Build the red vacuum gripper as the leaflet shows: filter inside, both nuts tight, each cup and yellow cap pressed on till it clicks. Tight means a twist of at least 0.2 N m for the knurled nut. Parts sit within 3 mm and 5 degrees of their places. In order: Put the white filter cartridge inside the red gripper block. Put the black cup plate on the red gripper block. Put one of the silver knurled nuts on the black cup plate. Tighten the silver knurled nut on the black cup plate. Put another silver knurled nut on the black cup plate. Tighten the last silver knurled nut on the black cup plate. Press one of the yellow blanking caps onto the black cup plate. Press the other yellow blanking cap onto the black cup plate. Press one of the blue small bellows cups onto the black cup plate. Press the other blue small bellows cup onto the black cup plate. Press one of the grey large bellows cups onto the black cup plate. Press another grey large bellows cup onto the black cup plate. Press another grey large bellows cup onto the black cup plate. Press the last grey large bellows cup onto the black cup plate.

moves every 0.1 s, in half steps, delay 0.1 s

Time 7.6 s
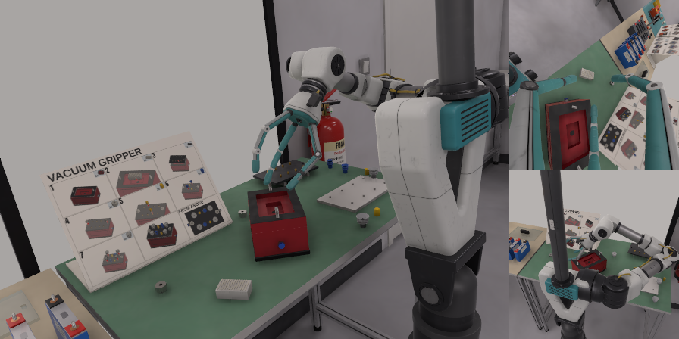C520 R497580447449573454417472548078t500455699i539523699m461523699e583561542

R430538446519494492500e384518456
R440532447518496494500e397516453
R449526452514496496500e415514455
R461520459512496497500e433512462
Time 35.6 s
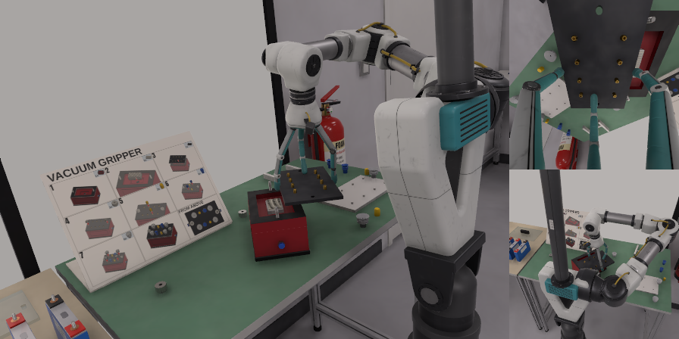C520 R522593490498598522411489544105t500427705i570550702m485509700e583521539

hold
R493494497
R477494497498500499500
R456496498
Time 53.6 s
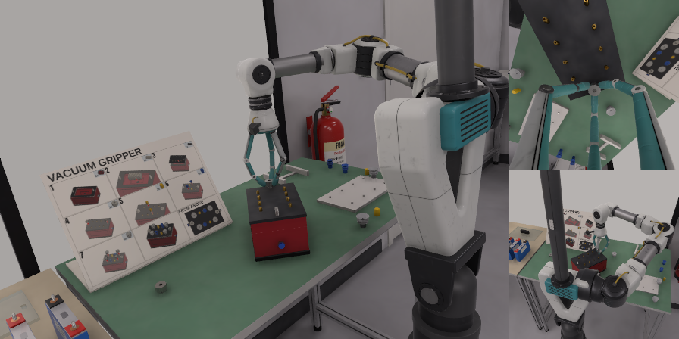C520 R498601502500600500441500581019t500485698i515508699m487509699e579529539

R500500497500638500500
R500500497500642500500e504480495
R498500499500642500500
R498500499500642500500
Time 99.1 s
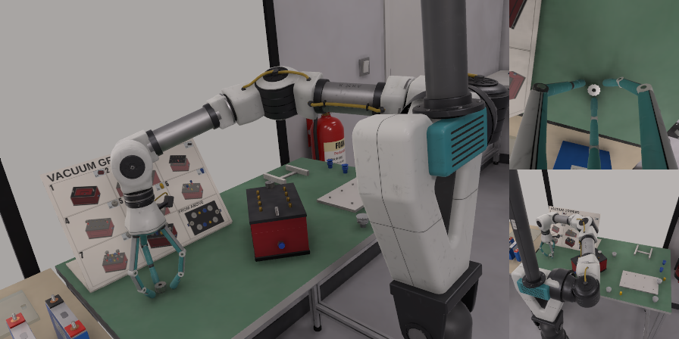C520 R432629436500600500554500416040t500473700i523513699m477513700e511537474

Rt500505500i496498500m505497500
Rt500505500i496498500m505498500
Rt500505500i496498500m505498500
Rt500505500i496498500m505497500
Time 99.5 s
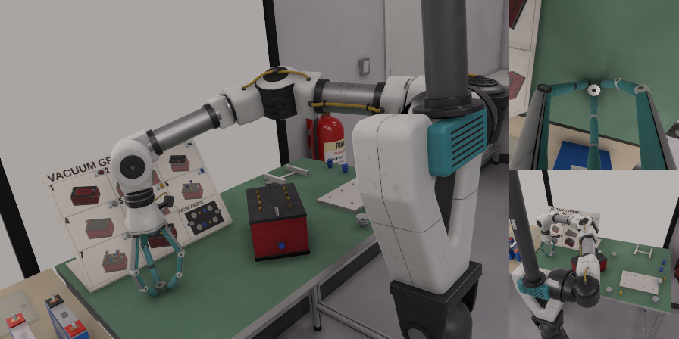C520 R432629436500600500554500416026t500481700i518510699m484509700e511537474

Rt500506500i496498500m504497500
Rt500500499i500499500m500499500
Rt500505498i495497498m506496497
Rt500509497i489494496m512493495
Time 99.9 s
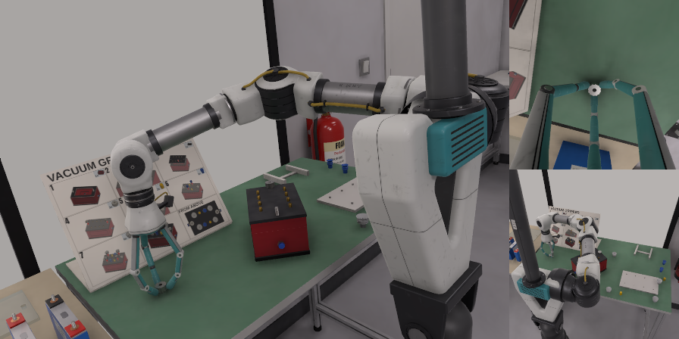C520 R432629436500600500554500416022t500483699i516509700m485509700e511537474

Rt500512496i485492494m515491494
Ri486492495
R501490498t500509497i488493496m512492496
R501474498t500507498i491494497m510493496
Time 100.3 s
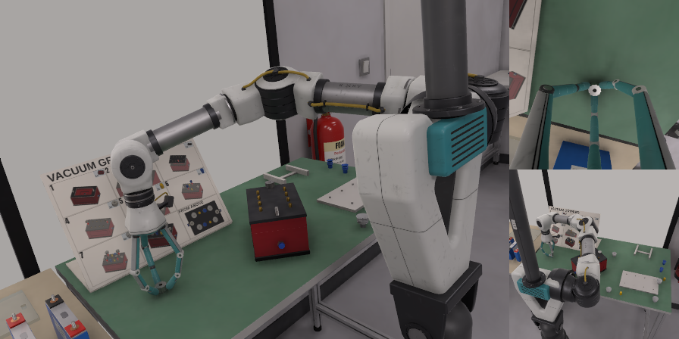C520 R432629436500600500554500416020t500484699i515509699m486509699e511537474

R506456499501496506500
R514442501502488514500
R525440504504478524500m510494496
R532444505505470529500
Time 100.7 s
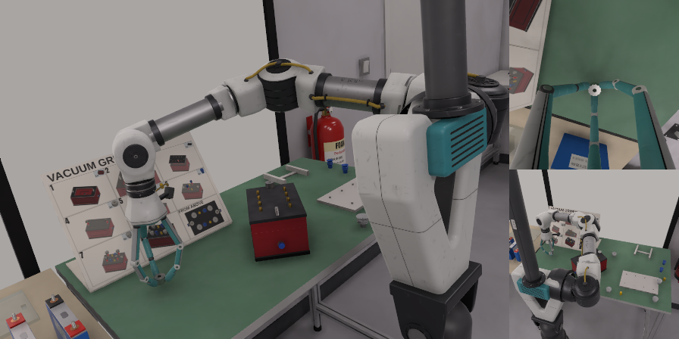C520 R433621436493600501558505419021t500484699i515509699m486509699e515530478

R535454508506464528500e559446560
R535462508507462526500
R535468508510460523500
R536472506512458523500
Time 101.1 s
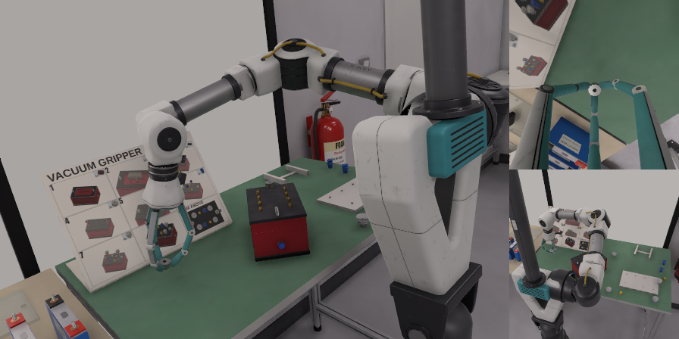C520 R437614438477597502572518433021t500484699i515509699m486509699e524522487

R536474506515458520500
R537476509516456515500
R537476509515456510500
R537478512517454504500
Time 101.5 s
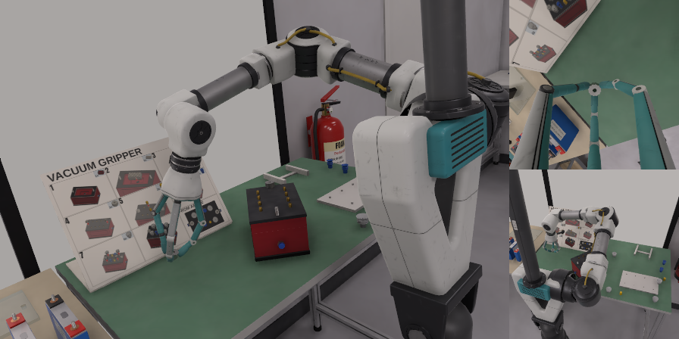C520 R442611439467594503582530452021t500484699i515509699m486509699e530518491

R538478510518454499500
R538480510518454497500
R538480510518454497500
R540480511518454497500
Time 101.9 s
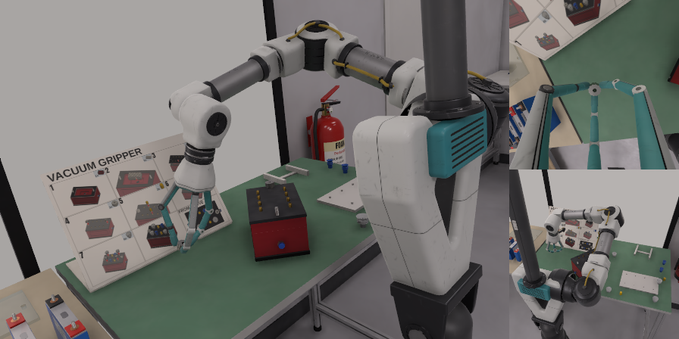C520 R449607442466594504592534482021t500484699i515509699m486509699e537515496

R540482511518454497500
R540482511517454495500e532486518
R537482512517454495500e533486519
R538482510517454495500e533488519
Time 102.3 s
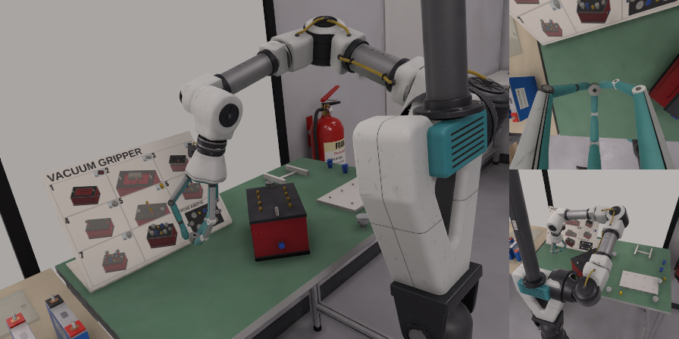C520 R456604444467594504594532510021t500484699i515509699m486509699e543512499

R540482511518454497500e532492518
R540482511518454497500t500507498i489495496
R538482513517454495500
R538482510517454495500
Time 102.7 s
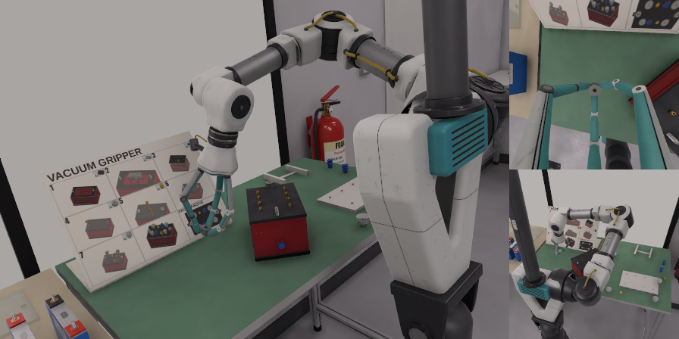C520 R462601446468595505588528538021t500484699i515510699m486509699e548511502

R538482510518454494500
R538482510518454494500
R538482510517454495500i491494496
R540482511517454495500
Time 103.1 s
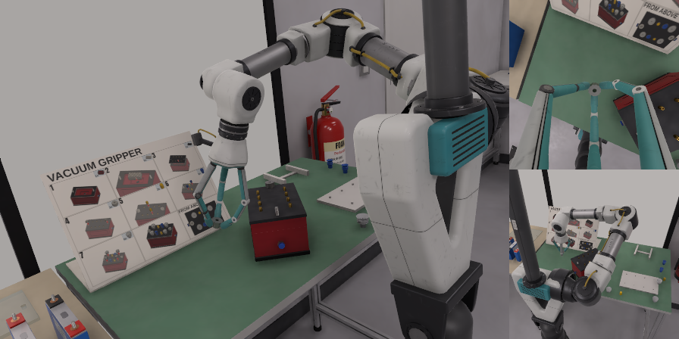C520 R469599448469595505575521562021t500484699i515510699m486509699e553510504

R540482511517454495500
R540482511517454495500
R538482510515454494500
R538482510516454493500
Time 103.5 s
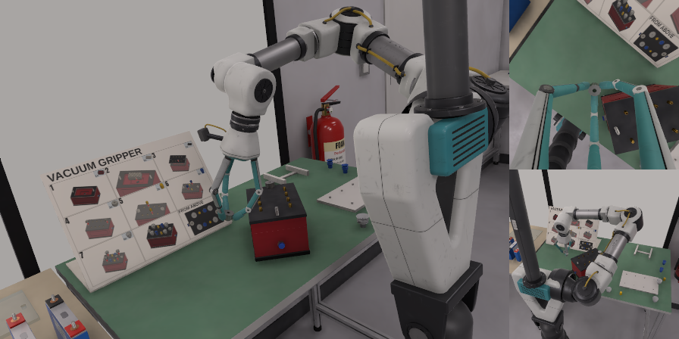C520 R475596451470595506557513582021t500484699i515509699m486509699e559510507

R538482510515454491500e534496512
R537482512514454488500
R535482510511454486500
R534482512509456482500
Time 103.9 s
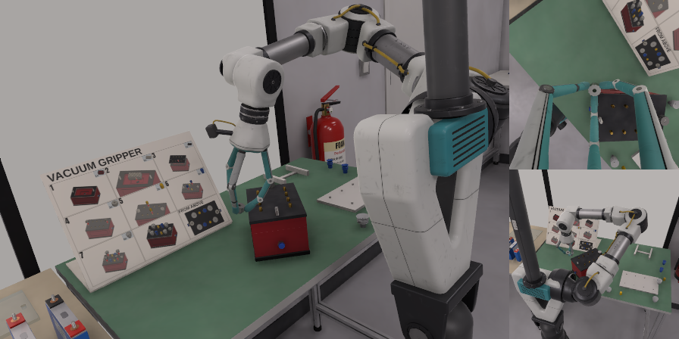C520 R482594453474596506533503594021t500484699i515509699m486509699e564509509

R534482512508456481500
R532484511506456479500
R535484510505454481500
R534486512503454480500
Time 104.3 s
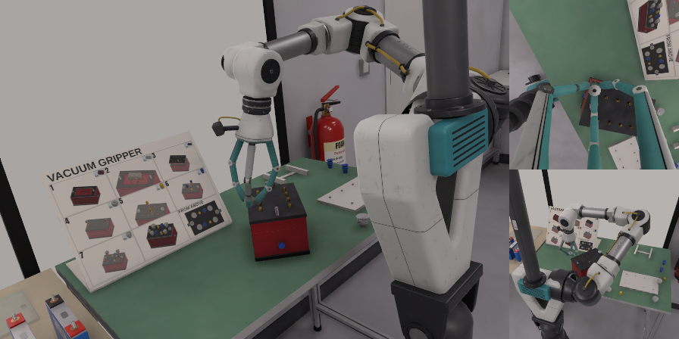C520 R488591455483599504508497600021t500484699i515509699m486509699e566511510

R540488514502456478500
R544488515499456476500e518512512
R546498516498462478500
R544512515497470482500
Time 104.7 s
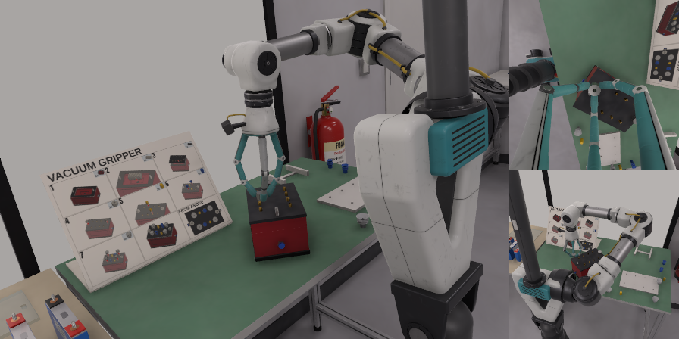C520 R496590458495600501483498598021t500484699i515509699m486509699e569513512

R537526512497482488500
R522532505
R510526500
R503516497
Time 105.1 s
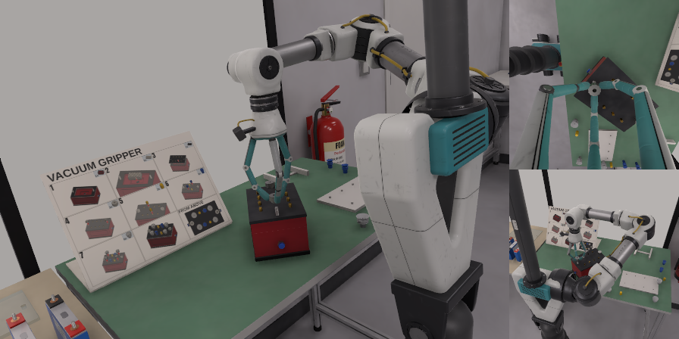C520 R501594459500600500475500597021t500484699i515509699m486509699e571516514

hold
hold
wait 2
R500500497
R498502499
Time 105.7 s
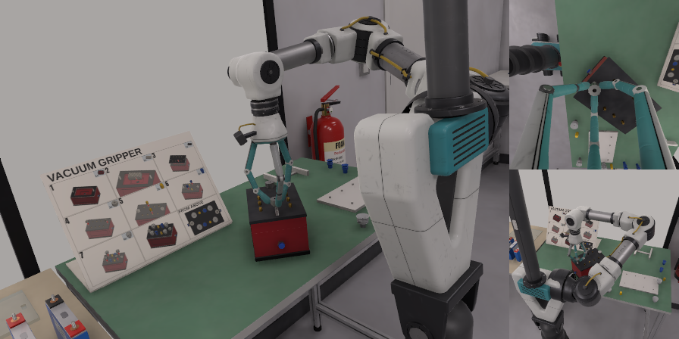C520 R501596459500600500475500597021t500484699i515509699m486509699e570517514

R498504499
R498506499i491493497m511494496
R500506497
R498508496
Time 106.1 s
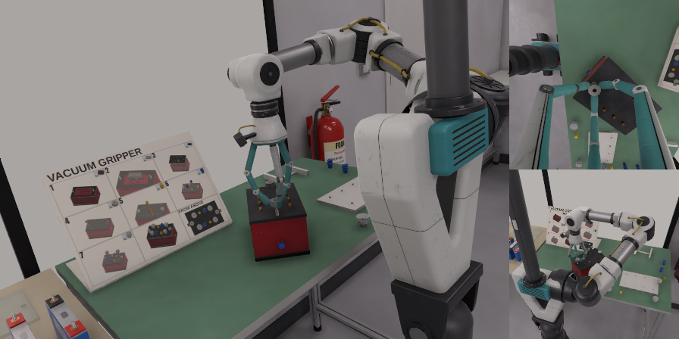C520 R501597460500600500475500597021t500484699i515509699m486509699e570517514

R498508496
R500508497
R500506497
Ri490495497
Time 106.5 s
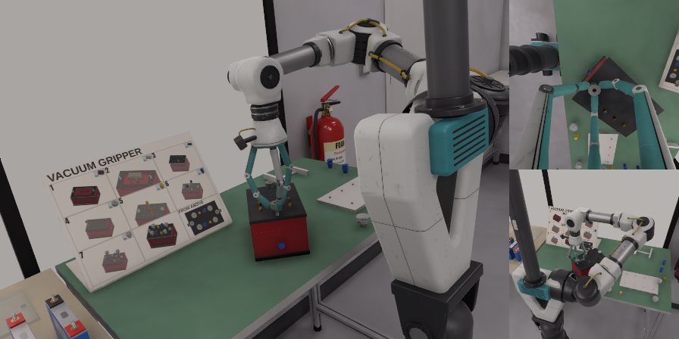C520 R501598460500600500475500597021t500484699i516508699m487509699e570518514

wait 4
R498498496
hold
hold
R498502496t500511497i485492495m515491494
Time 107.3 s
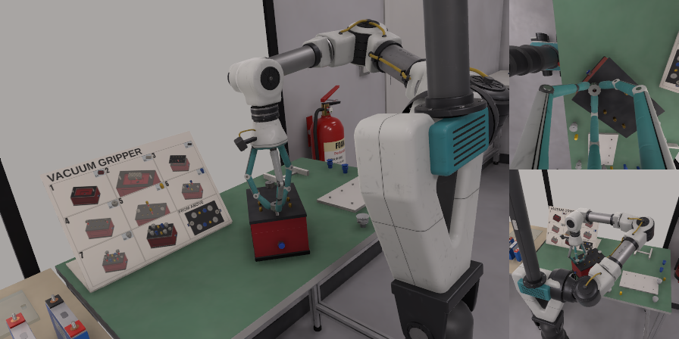C520 R501599459500600500475500597021t500484699i515509699m486509699e570518514

R498508496t500513496i482490494m518489493
R498510496i482490493m519489492
R500510497500502503500t500514495
R500506497500516503500
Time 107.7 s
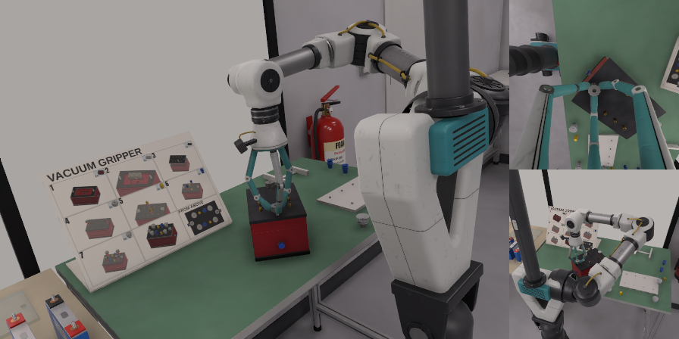C520 R501600459500600500475500597020t500484699i514509699m486508699e569519514

R498502496502536501500t500516495i481488492m523488491e506492499
R497502497500572500500t500517494i478487490m525486489
R497500497500606500500t500519493i475485489m527484488e506476492
R497500497500628500500
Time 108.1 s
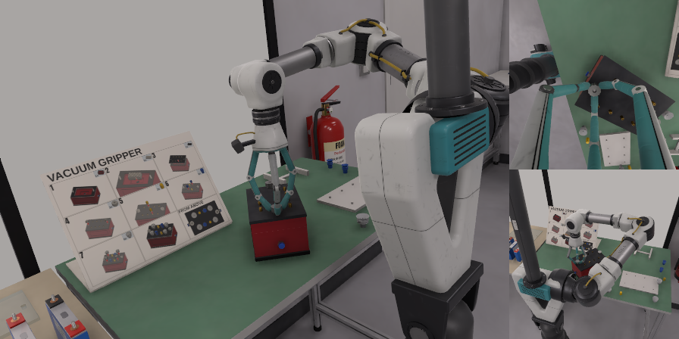C520 R501601459500600500508500600019t500485699i514509699m486509699e570517514

R497500497500638500500e509466489
R498500499500640500500m526484488
R498500499500642500500
R498500499500642500500e510466488
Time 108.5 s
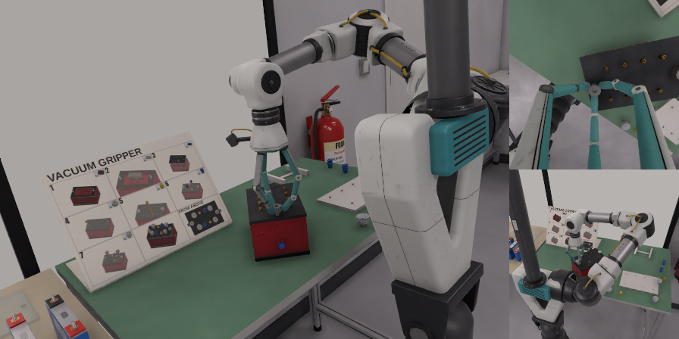C520 R501601459500600500576500565019t500485698i514509699m487509699e570511512

R498500499500642500500
R498500499500640500500
R498500499500640500500e508464483
R500500497500640500500
